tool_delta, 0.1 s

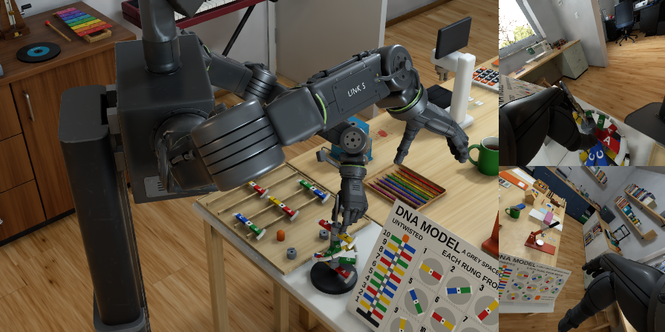R 271 659 936, 0 100 0, 98 0 18, 81, tips 13 -10 103, 18 89 104, 3 89 105, -11 90 102, -24 88 86. L 175 1086 1265, -31 95 -8, -21 1 98, 25, tips 13 -13 105, 13 -64 105, 6 -37 57, -9 -35 50, -18 -34 45. Base. Camera 1266, -2 58 81, 100 4 0

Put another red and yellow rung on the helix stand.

R500500500500500500500 L484522471500500502501t499501500i500499500m499500505r500501505l501502503 B500500500
